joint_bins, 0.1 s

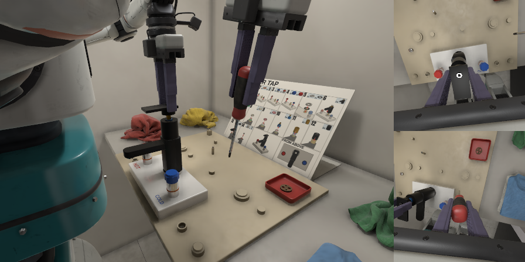R joints 115 42 -90 109 -63 88 -111, 395 -111 303, 0 21 -98, 0 -98 -21, 29. L joints 104 33 -82 121 108 -97 89, 331 98 249, 0 0 -100, -2 -100 0, 41. Torso joints 352. Base. Camera 117 -397 382, 49 79 -36, 85 -53 -2

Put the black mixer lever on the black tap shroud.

128 128 128 128 128 128 128 1 128 128 128 129 127 128 124 62 128 128 128 128
